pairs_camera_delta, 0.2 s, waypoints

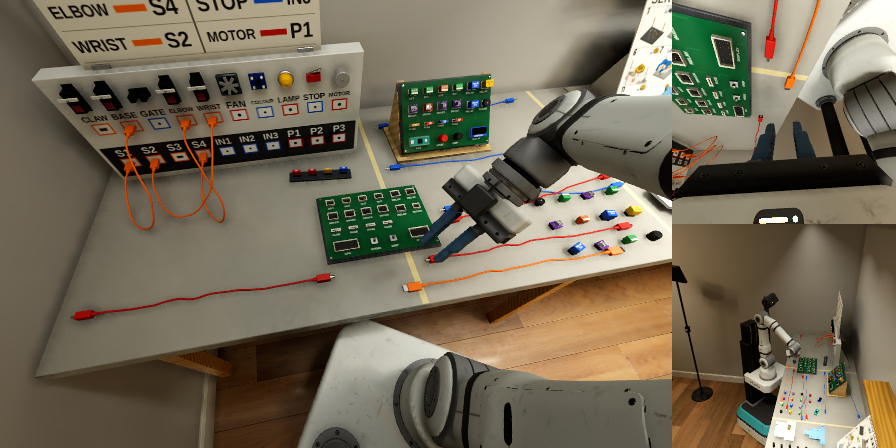R 158 36 436, -57 68 47, 47 74 -49, 25. Base. Head 21 56. Camera 498, 0 -56 -83

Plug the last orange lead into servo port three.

position x=+30 y=+15 z=+20 rotation rx=-1.7 ry=-3.8 rz=-2.1 | base forward=+0 left=+0 turn_left=+0.0 | head pan=-0.1 tilt=+0.0
